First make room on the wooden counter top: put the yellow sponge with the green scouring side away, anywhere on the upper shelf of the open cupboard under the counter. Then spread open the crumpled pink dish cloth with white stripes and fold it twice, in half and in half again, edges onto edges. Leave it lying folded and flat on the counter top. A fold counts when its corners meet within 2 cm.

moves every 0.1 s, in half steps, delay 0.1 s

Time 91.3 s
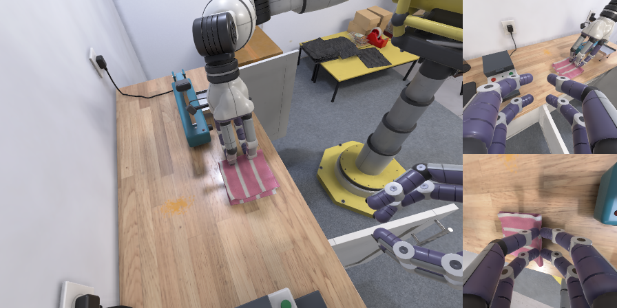C552 R495644359510594468472534590000t530488734i529512734m471512735r471487735e516593496 L560604285417553516518499598033t529529735i529471734m471471735r471528735e744590261

Rt500482501i500519501m500518501r500482500
Rt500482502i500521503m500521502r500479502
Rt500493501i500509501m500510501r500490501
Rt500499500m500502500r500498500
Ri500499500r500502500
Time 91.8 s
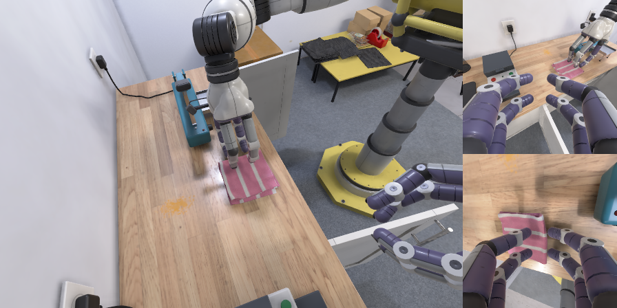C552 R495644359510594468472534590037t530469734i529531734m471531734r471468734e516593496 L560604285417553516518499598033t529529735i529471734m471471735r471528735e744590261

Rt500501500
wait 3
R500492503
R500480506
R497470506
R497470503504500502500
R496476496514500503500
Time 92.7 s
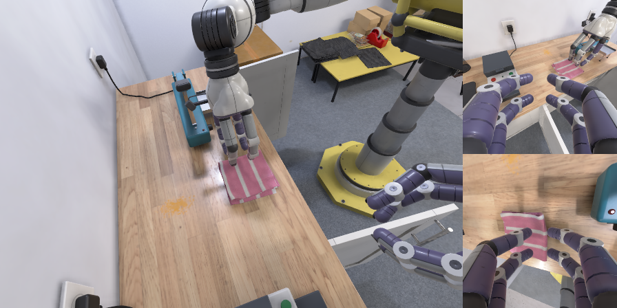C552 R495640359510594467472534590036t530470734i529531734m471531734r471470734e516592497 L560604286417553516519499598033t529529735i529471734m471471735r471528735e744590261

R495480483525500506500
R497484473531500509500
R498490472534500512500
R498494474531500512500
R498494477528500512500
